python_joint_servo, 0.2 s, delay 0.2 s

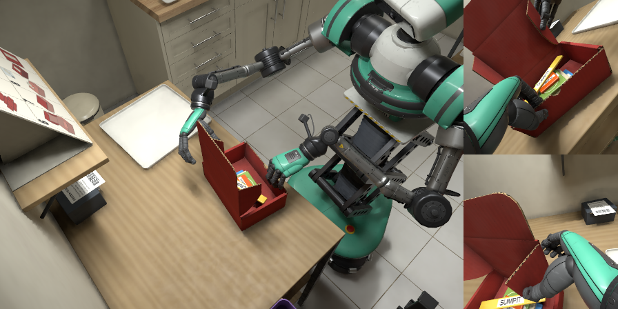R joints 52 30 -24 81 71 -59 34, 657 -123 981, 0 79 -62, 100 0 -1, 76, tips 17 -5 123, 21 86 125, 4 85 125, -12 86 121, -27 88 110. L joints 42 28 -56 122 4 -81 53, 491 11 885, 27 -4 -96, -94 19 -28, 0, tips 16 -40 123, 18 -52 125, 5 -50 126, -12 -48 121, -28 -48 109. Torso joints 234. Base. Camera 887 446 1785, -30 -52 -80, -85 53 -3
right.servo_j([0.912, 0.528, -0.427, 1.408, 1.246, -1.035, 0.587])
right.gripper.move(0.076)
right.move_thumb(0.017, -0.005, 0.123)
right.move_index(0.021, 0.086, 0.125)
right.move_middle(0.004, 0.085, 0.125)
right.move_ring(-0.012, 0.086, 0.121)
right.move_little(-0.027, 0.088, 0.110)
left.servo_j([0.736, 0.497, -0.978, 2.126, 0.065, -1.414, 0.925])
left.gripper.move(0.000)
left.move_thumb(0.016, -0.040, 0.123)
left.move_index(0.018, -0.052, 0.125)
left.move_middle(0.005, -0.050, 0.126)
left.move_ring(-0.012, -0.048, 0.121)
left.move_little(-0.028, -0.048, 0.109)
torso.move(0.234)
base.move(0.000, 0.000, 0.000)

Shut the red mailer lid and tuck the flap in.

right.servo_j([0.881, 0.601, -0.352, 1.383, 1.343, -1.078, 0.484])
right.gripper.move(0.069)
right.move_thumb(0.015, 0.002, 0.124)
right.move_index(0.021, 0.085, 0.125)
left.servo_j([0.731, 0.496, -0.982, 2.121, 0.062, -1.413, 0.929])
left.move_thumb(0.015, -0.063, 0.113)
left.move_index(0.020, -0.034, 0.117)
left.move_middle(0.005, -0.040, 0.120)
left.move_ring(-0.011, -0.044, 0.119)
left.move_little(-0.028, -0.047, 0.109)
